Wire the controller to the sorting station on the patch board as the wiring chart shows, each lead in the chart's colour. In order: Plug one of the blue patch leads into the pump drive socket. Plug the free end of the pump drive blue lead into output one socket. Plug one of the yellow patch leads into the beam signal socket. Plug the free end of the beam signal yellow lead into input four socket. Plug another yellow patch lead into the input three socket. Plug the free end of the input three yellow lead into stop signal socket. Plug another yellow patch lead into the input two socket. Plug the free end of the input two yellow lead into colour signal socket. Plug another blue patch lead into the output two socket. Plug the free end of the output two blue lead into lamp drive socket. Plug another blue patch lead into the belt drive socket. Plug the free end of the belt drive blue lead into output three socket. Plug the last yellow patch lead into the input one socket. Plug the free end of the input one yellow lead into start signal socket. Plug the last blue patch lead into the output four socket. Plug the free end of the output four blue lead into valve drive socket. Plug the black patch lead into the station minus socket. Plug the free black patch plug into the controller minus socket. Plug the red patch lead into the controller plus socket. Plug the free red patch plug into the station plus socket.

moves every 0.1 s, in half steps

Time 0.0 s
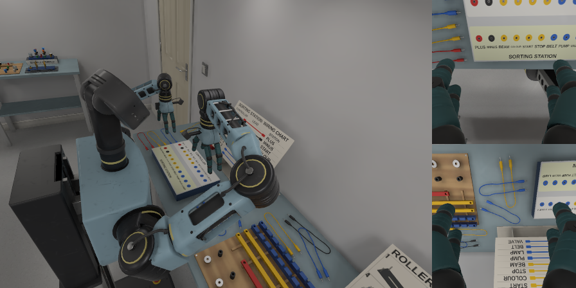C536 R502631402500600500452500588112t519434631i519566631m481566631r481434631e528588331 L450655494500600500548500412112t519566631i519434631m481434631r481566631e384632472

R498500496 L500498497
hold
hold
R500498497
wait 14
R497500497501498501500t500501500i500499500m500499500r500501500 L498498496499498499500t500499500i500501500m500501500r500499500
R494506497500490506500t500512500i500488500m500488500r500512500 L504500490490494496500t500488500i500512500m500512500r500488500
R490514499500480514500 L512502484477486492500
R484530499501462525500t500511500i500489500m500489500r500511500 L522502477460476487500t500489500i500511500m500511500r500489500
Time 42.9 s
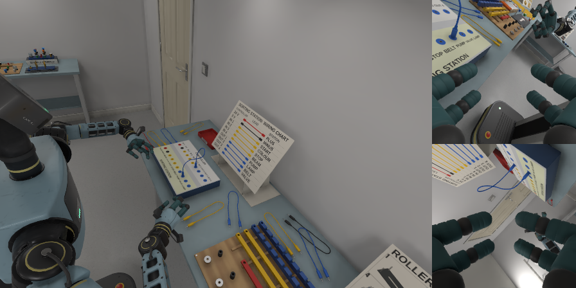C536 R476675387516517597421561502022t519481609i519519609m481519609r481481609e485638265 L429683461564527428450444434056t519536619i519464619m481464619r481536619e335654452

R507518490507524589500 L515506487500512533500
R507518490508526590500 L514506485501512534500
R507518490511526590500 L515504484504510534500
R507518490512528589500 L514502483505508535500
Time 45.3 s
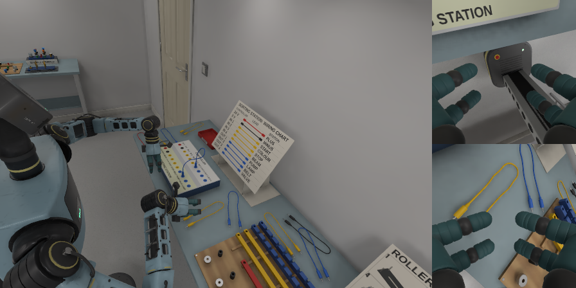C536 R493693393554574541584452476022t519481609i519519609m481519609r481481609e476673295 L443689445507595471535470411057t519537619i519464619m481464619r481536619e363649465

R517510516496568565500 L514504480524478512500
R517512516493568565500 L514504480524478512500
R517516516488566565500 L512504478524478509500
R517518514485566566500 L512504478523480508500
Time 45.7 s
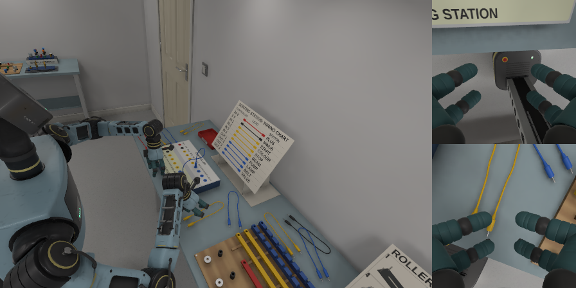C536 R496696395531593518580485442022t519481609i519519609m481519609r481481609e472674313 L446691443503599486549486414057t519537619i519464619m481464619r481536619e369651464

R517522514481564564500e494466594 L514504480521482506500
R516528512478558559500 L511504483517484505500
R513546510483540542500 L509502484513488504500
R510562507489522523500 L507500487510490501500
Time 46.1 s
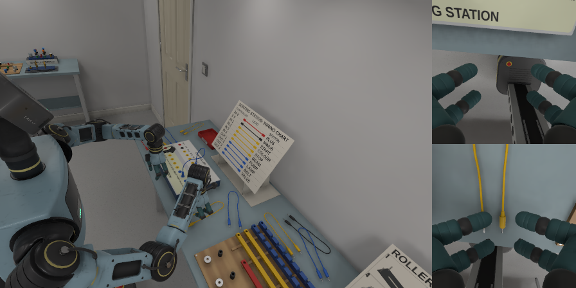C536 R498703398501600501560500420022t519481609i519519609m481519609r481481609e471668328 L448692440501600496557496418057t519537619i519464619m481464619r481536619e375653463

R506564503 L505500489509492503500
R504554498 L504500490507494501500
R503534497
L500500494
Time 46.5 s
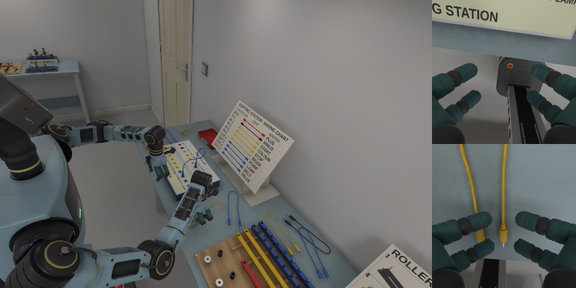C536 R499711398499600499559500419022t519481609i519519609m481519609r481481609e469669329 L449692439500600500560500420057t519537619i519464619m481464619r481536619e378654462

R500504497501500499500
hold
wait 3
R500498497
R501498496
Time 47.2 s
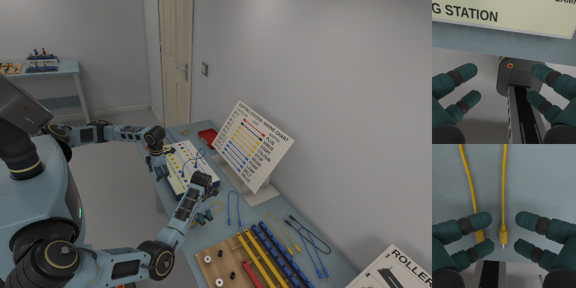C536 R499712398500600500559500419022t519481609i519519609m481519609r481481609e469669329 L449692439500600500559500420057t519537619i519464619m481464619r481536619e378654462

hold
hold
hold
R500514500
